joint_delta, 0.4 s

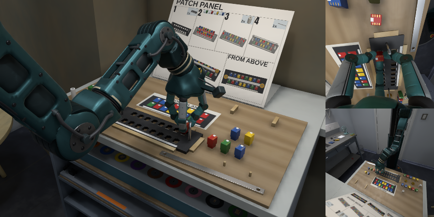R joints 31 22 97 -21 -84 -152, 458 -277 46, 0 -1 -100, -44 90 -1, 14, tips 0 -18 152, 15 8 151, -10 6 148. Torso joints 709. Base. Camera -177 -289 464, 86 9 -51, 11 -99 0

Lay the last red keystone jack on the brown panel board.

R499505509500487496486t500515493i484489489m509494495 B500500500
